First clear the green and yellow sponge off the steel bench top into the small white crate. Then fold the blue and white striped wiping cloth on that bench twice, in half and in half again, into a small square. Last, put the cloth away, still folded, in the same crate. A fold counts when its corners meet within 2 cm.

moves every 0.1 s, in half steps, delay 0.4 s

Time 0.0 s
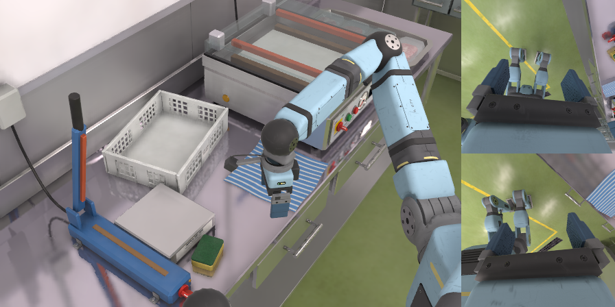C541 R525719462500600500485500599094e592666536 L491720359500600500485500599094e530716277

hold
R500504500 L500504500
R500516500e500516500 L500516500e500516500
R500530500e500532500 L500530500e500530500
R499542502e500540500 L500542500e500540500
R497550501e497542501 L499550502e501546498
R500548500e497542501 L500550500e500546500
R500538500e500538500 L500538500e500540500
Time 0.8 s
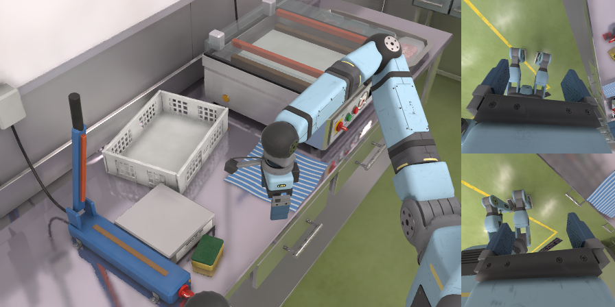C541 R525722461500600500485500599094e592667536 L491723359500600500485500599094e530718277

R501534498e500538500 L500534500e500536500
R503540499e500540500 L500538500e500538500
R500540500e500540500 L500540500e500540500
R499538502e500538500 L500538500e500540500
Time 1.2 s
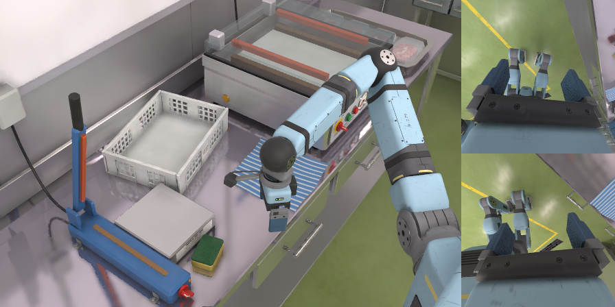C541 R525732462500600500485500599094e591677536 L491734359500600500485500599094e530728277

R500536500e500536500 L500536500e500536500
R500534500e501536498 L500534500e500534500
R500532500e501538498 L500532500e500534500
R500524500e503534499 L500524500e499530502
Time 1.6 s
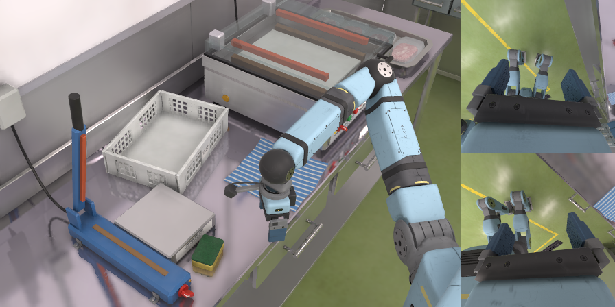C541 R525741461500600500486500599094e591686536 L491742359500600500485500599094e530736277

R500512500 L500512500
hold
hold
hold
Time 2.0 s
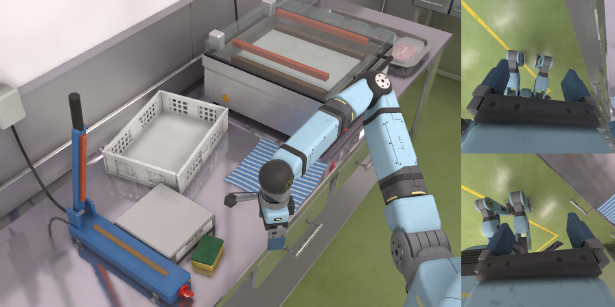C541 R525748462500600500486500599094e591694536 L491750359500600500485500599094e530745277

hold
R490502506500494500500
R478502513500486500500
R467506520500478500500
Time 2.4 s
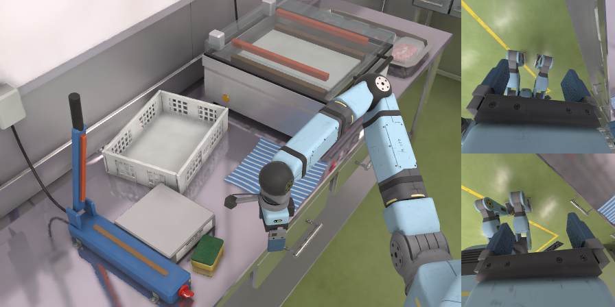C541 R525749461500600500486500599094e592696536 L491750359500600500485500599094e530746277

R461510523500470500496
R457514526500468500500
R457518526500470500495
R458522524500470500500
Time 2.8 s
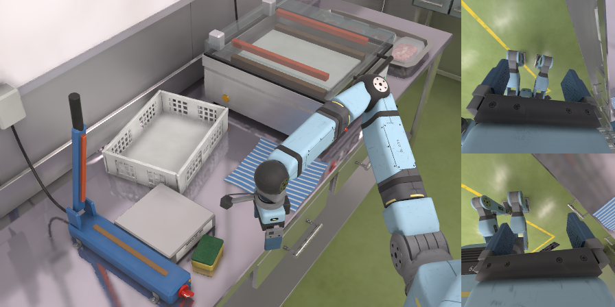C541 R522749463500600500478500598094e590697536 L491750359500600500485500599094e530746277

R458524524502468501500
R459526522502468501500
R459530522499470502497
R462534521500470500500
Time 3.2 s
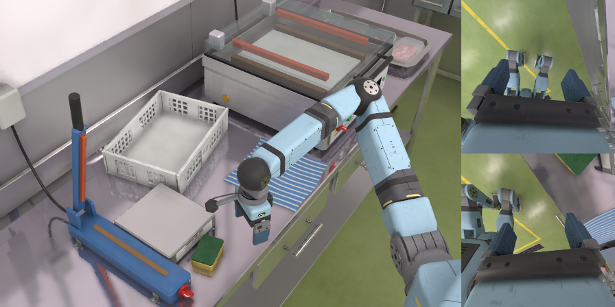C541 R512753469501600500455500590088e586700537 L491750359500600500485500599094e530746277

R462536521500470500500
R463536520500470500500
R463538520500470500496
R464542518501470503500
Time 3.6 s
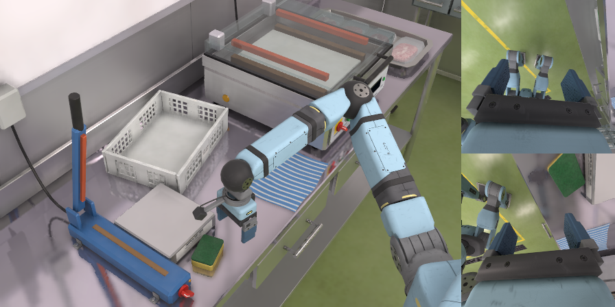C541 R503759474500600500435500576085e581702536 L491750359500600500485500599094e530746277

R464546518501470503497
R465558516500472500500
R467566516500474500500
R476558513500480500500
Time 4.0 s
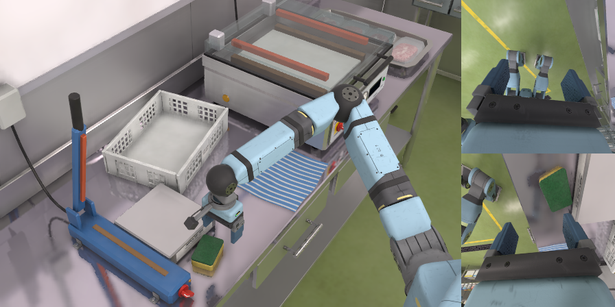C541 R494768479501600500419500558081e575704535 L491750359500600500485500599094e530746277

R485542510500486500500
R492522505
R497506501501498503503
hold
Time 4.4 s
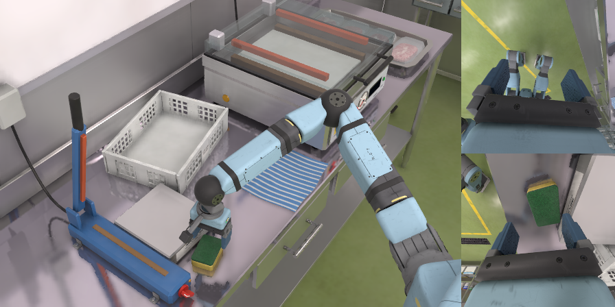C541 R487781482501600500408500540078e569707534 L490751359500600500485500599094e530746277

R501498498500500500500
R500500500500500500496
R500500500
hold
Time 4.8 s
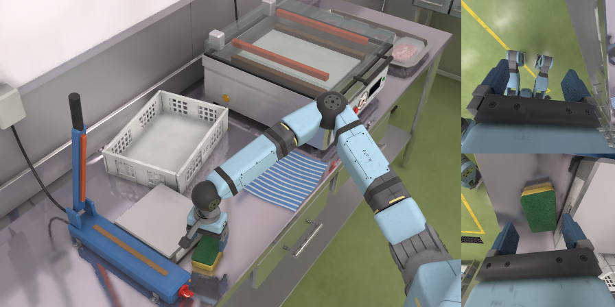C541 R485785483500600500406500535081e566709533 L491750359500600500485500599094e530746277

hold
hold
R498502499
R497506498
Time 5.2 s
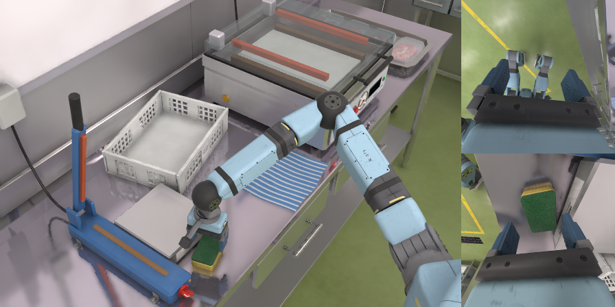C541 R485785483500600500406499535077e566709533 L491750359500600500485500599094e530746277

R497510498
R497510498
R497510498
R497510498
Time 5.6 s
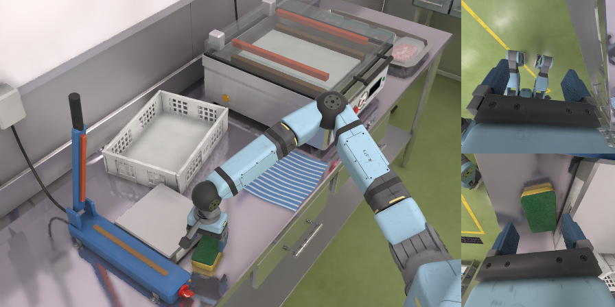C541 R485785483500600500406499535077e566709533 L491750359500600500485500599094e530746277

R497512498
R497512498
R497510498
R498510499
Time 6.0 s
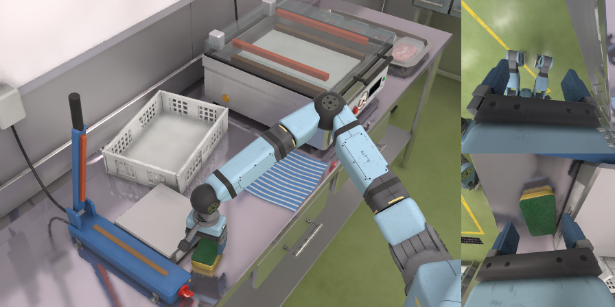C541 R484787482500600500406500535077e565709532 L491750359500600500485500599094e530746277

R500510500
R500512500
R500512500
R500510500
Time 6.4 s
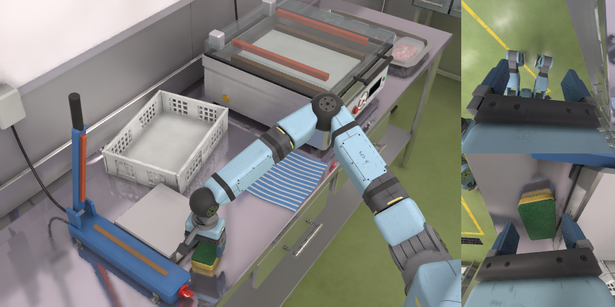C541 R483790482500600500406500535077e563709532 L491750359500600500485500599094e530746277

R500510500
R500510500
R500512500
R500512500
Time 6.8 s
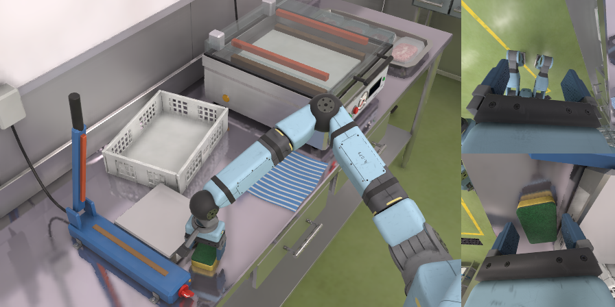C541 R483793482500600500406499535077e562709531 L491751359500600500485500599094e530746277

R500510500
R500510500
R500512500
R500512500
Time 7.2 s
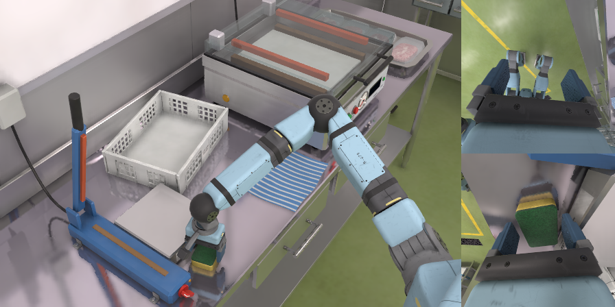C541 R483795482500600500406499535077e562710531 L491750359500600500485500599094e530746277

R500510500
R500510500
R500512500
R500512500
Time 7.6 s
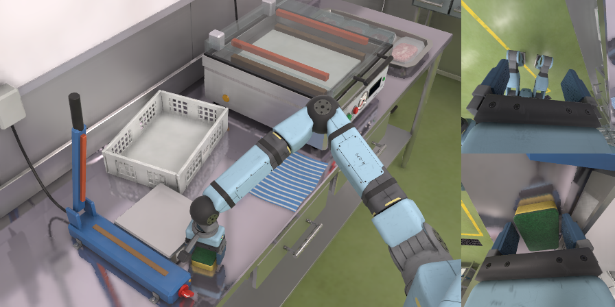C541 R483797482500600500406499535077e561711531 L491750359500600500485500599094e530746277

hold
hold
R502500501500500500496
hold
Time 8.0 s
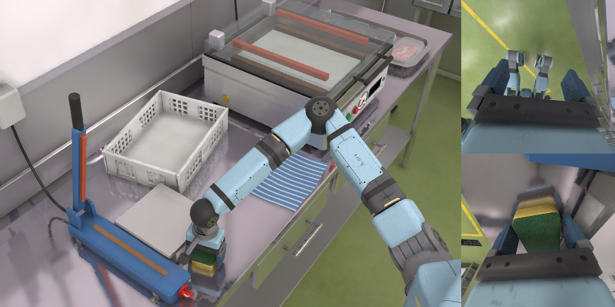C541 R483800482500600500406500535077e560711531 L491750359500600500485500599094e530746277

R500500500500500500496
R498500499500500500496
hold
R500500500500500500496
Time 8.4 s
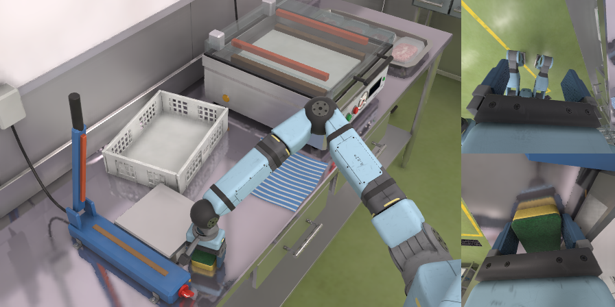C541 R484800482500600500406500535073e560711531 L491750359500600500485500599094e530746277

hold
R500500500500500500496
hold
R500500500500500500496
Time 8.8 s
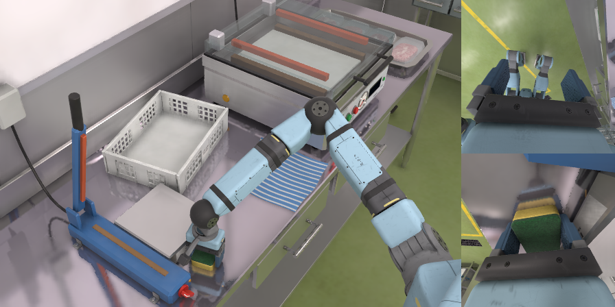C541 R483800482500600500406500535065e560711530 L491751359500600500485500599094e530746277

hold
R500500500500500500496
hold
R500500500500500500496
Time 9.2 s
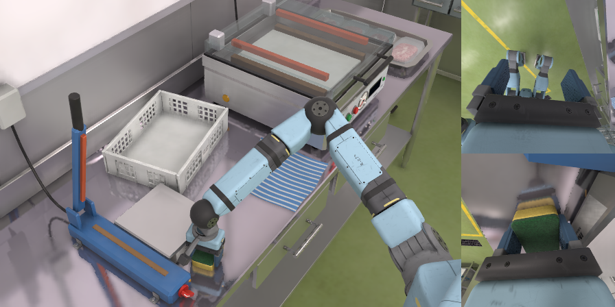C541 R483800482500600500406499535060e560711530 L491751359500600500485500599094e530746277

hold
R500500500500500500496
hold
hold
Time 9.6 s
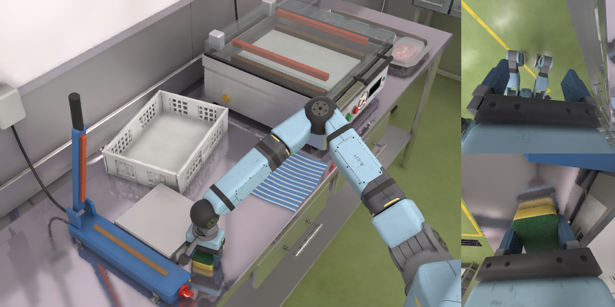C541 R483800482500600500406499535057e560711531 L491751359500600500485500599094e530746277

R503484499
R504464500500500500496
R506444501
R503432502
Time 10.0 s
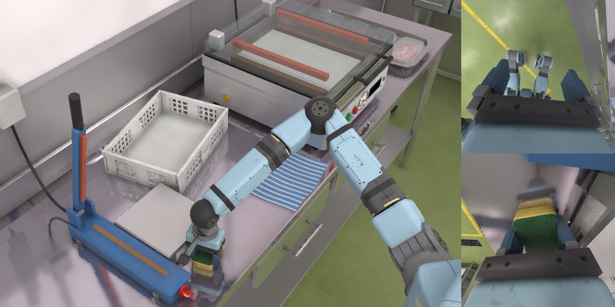C541 R483800482500600500406499535055e560711531 L491750359500600500485500599094e530746277

R500430507
R496432514498500499496
R491434532
R485438549
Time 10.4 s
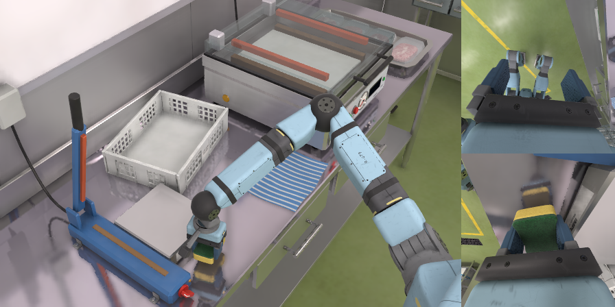C541 R484789482499600500406499535054e564709532 L491750359500600500485500599094e530746277

R482450557
R480466560503500499496
R479480562
R477490563502502504506
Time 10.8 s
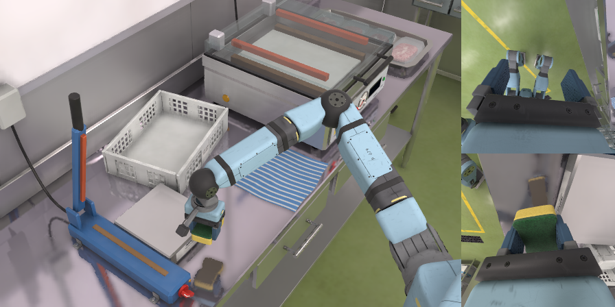C541 R483776487500600499406500535053e568708534 L491750359500600500485500599094e530746277

R476496565
R473496565502502504506
R470496566502502504500
R468496569502502504506
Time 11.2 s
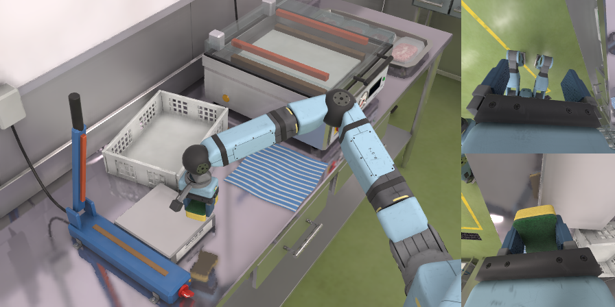C541 R478768503499600500407499536051e572709536 L491751359500600500485500599094e530746277

R467496571504502505500
R466498573504502505506
R466498573502502504500
R467498571502502504506
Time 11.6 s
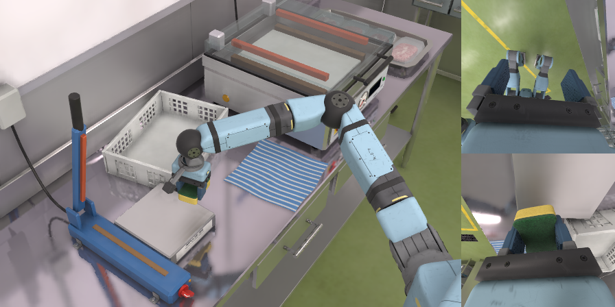C541 R472768516497600501407497537050e571710536 L491751359500600500485500599094e530746277

R466498568502500504500
R467500567502500504500
R467502567502502504500
R467504567502502504506
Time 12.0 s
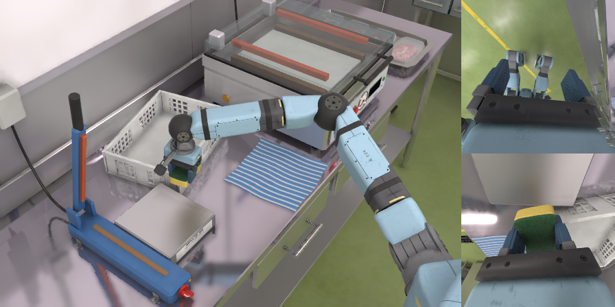C541 R464767532494600503408493538049e567711534 L491750359500600500485500599094e530746277

R467508567
R468508565501500503500
R468510565502500504500
R467512564
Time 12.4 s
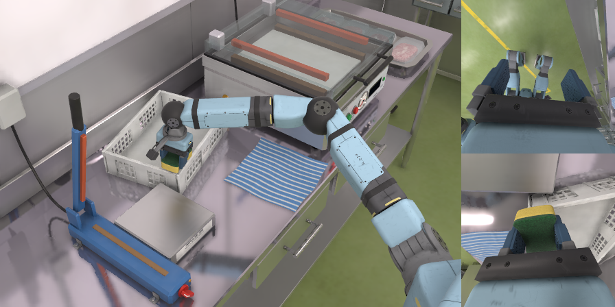C541 R457767547492600504408491539049e561712531 L491750359500600500485500599094e530746277

R472512551
R480510534
R489504519
hold
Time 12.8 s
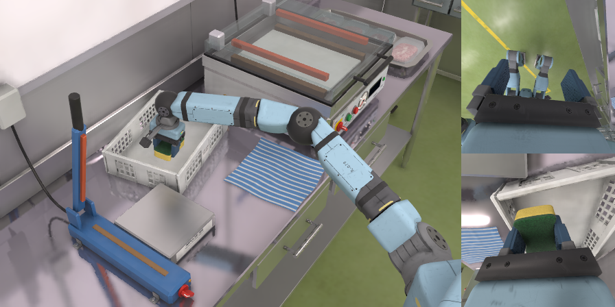C541 R450769562490599505408489539049e550716526 L491750359500600500485500599094e530746277

hold
hold
R500512500
R500528500
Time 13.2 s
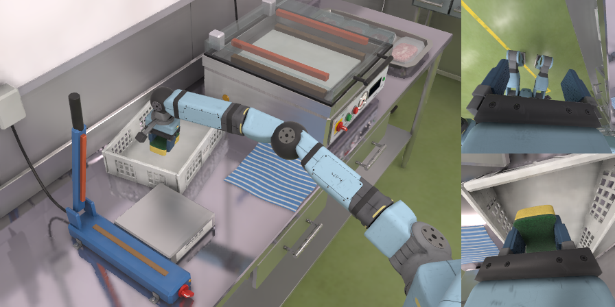C541 R446771569490599505408488539049e540723519 L491751359500600500485500599094e530746277

R500542500498500499500e492506493
R499552497498500496500e478498478
R499548495e469490465
R502540497e470486464
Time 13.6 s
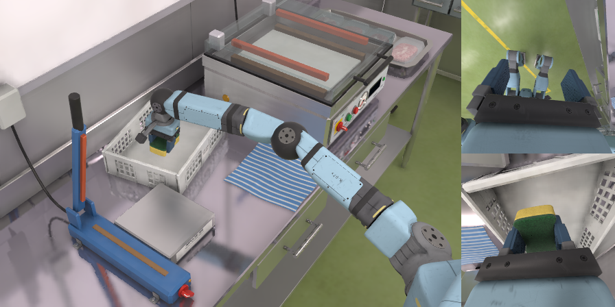C541 R446773569490599506409488539049e540724520 L491750359500600500485500599094e530746277

R504530500e480490474
R504516500
hold
hold
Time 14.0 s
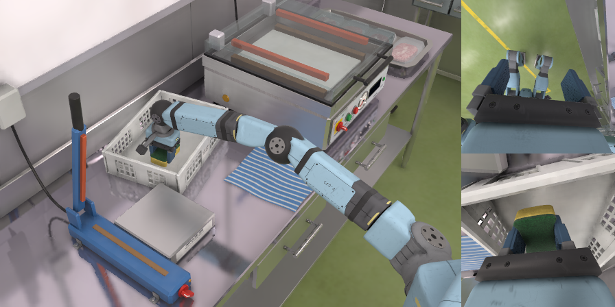C541 R446783568491600505408490539049e535724515 L491751359500600500485500599094e530746277

hold
hold
R500502500
R500506500
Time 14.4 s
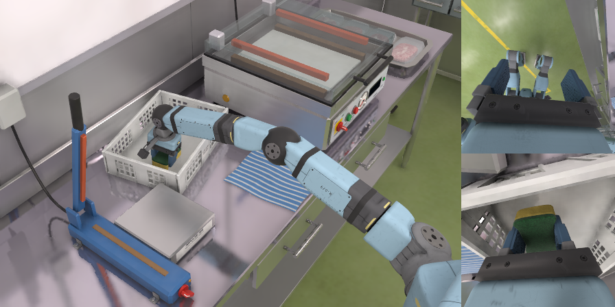C541 R447786568491600505408490539049e533722512 L491750359500600500485500599094e530747278

R501508498
R501510498
hold
R500502500
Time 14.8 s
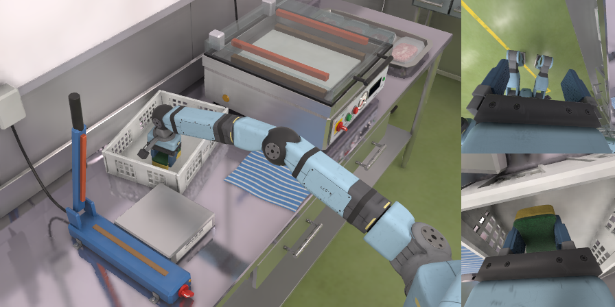C541 R447787568491600505408490539049e533722512 L491750359500600500485500599094e530747277

hold
hold
hold
hold
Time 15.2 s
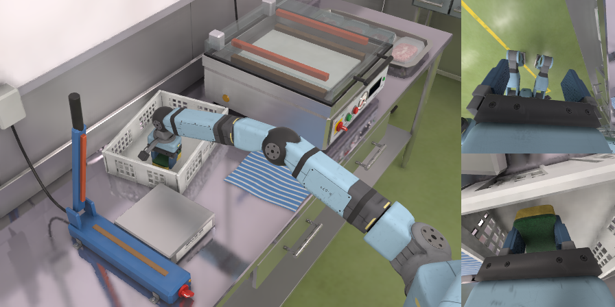C541 R447788568491600505408490539049e533722512 L491751359500600500485500599094e530747278

R500502500
L500502500
R500504500 L500504500
R500504500 L500504500
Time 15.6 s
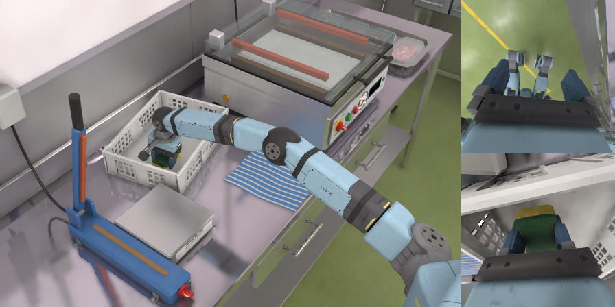C541 R447788568491600505408490539049e533722512 L491750359500600500485500599094e530747278

R500504500e498506496 L500506500e500504500
R500506500 L500506500
R500506500 L500506500
R500506500e500508500 L500506500e500508500
